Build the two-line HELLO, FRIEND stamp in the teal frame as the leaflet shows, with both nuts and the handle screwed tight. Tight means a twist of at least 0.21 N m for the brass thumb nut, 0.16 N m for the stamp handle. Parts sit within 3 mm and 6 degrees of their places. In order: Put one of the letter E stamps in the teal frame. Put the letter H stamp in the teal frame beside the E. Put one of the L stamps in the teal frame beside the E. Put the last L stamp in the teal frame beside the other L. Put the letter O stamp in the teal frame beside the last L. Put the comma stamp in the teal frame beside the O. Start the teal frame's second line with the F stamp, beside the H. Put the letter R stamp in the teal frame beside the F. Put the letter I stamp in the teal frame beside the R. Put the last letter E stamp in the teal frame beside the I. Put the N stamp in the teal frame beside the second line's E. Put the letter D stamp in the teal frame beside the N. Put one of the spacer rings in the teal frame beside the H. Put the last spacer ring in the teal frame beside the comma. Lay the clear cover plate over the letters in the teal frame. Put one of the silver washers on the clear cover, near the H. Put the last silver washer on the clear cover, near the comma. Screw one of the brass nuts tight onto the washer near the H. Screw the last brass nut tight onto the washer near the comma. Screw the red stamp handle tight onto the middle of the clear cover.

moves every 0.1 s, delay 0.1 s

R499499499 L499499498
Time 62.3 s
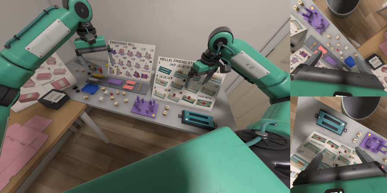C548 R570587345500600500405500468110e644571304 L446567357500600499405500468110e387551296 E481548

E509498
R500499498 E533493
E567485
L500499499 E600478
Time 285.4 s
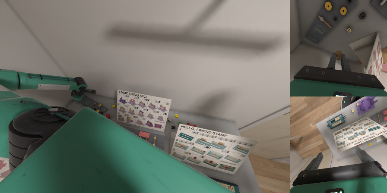C552 R634586257500600499413500549110e653570174 L370658360452588496507500400017e358549304 E529552

L509482501500511499500
L508485501500509499500
L505489501500506499500
L502494500
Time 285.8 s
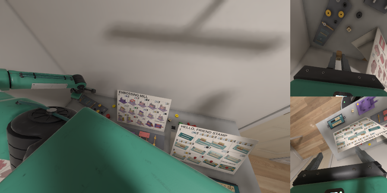C552 R634586257500600499413500549110e653570174 L374651361453588504492500400017e356546299 E529552

hold
L500499499
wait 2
B497496499
B492488498
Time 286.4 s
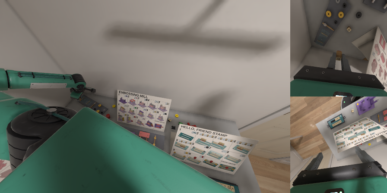C552 R634586257500600499413500549110e653570174 L374650361454589504491500400017e356545299 E529552

B487478496
B481470495
B476463493
B472456492
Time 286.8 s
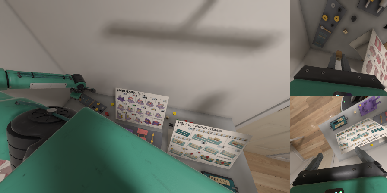C552 R635586256500600499413501549110e654569171 L375650360454589504491500400017e357545297 E529552

B469450491
B465446490
B463443490
B463442489
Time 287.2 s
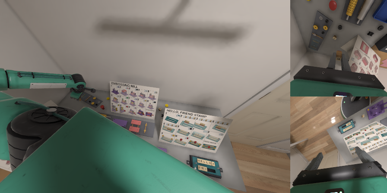C552 R634586256500600499413501549110e655569169 L374650361454589504491500400017e358545295 E529552

B463442489
B463443489
B465446490
B468450491
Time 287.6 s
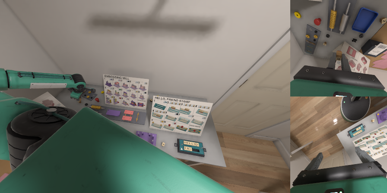C552 R634586257500600499413500549110e653570174 L374650361454588504491500400017e356545299 E529552

B472455492
B476462493
B481470495
B486478496
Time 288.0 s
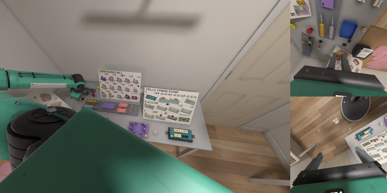C552 R634587257500600500413500549110e653570175 L374650362453588504491500400017e356545300 E529552

B491486498
hold
hold
hold
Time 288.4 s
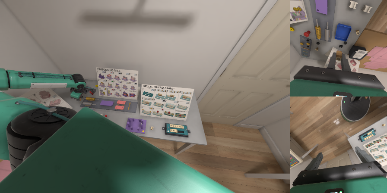C552 R634587257500600500413500549110e653570175 L374650362454588504491500400017e356545300 E529552

hold
hold
hold
hold
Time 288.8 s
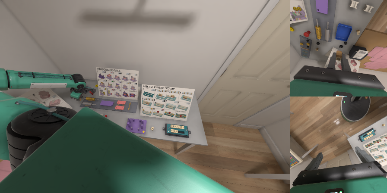C552 R634586257500600499413501549110e654570174 L374650361454589504491500400017e356545298 E529552

hold
hold
L507500497500502500500
L516500493500504500500
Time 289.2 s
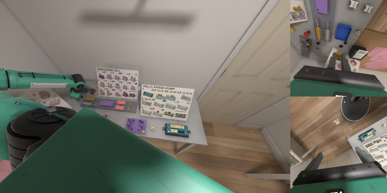C552 R634586257500600499413500549110e653570174 L374650361454589504491500400017e356545299 E529552

L526499489500507501500
L534499487500509501500
L540499485500511500500
L543499484500511500500
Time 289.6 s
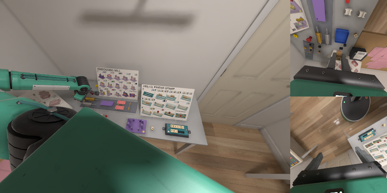C552 R634586257500600499413500549110e653570174 L387650357454588510480500402017e357547301 E529552

L544501483501512500500
L545503483501512501500
L545503482500512501500
L546502483500512500500
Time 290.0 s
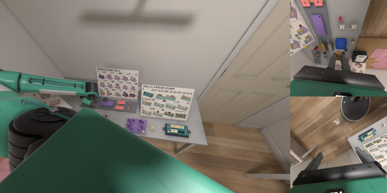C552 R634586257500600499413500549110e653570174 L403651351455588517465501406017e359551306 E529552

L546501483500512500500
L545501483500512501500
L545502484500512501500
L545502485501512500500
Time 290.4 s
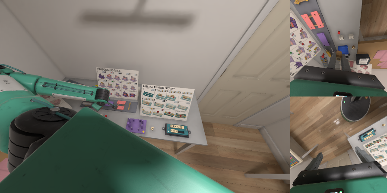C552 R634586257500600499413500549110e653570174 L425652343459587526447500415017e366564319 E529552

L546501486501512500500e527532530
L546501486500513501500
L545502486500514501500
L544504485500514500500
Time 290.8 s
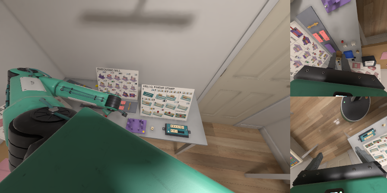C552 R634586257500600499413500549110e653570174 L442652338463587533434500425017e375575328 E529552

L546506486501514500500
L548508487501514500500e548536525
L549509487501514501500e551533523
L548509487501515501500e550530518
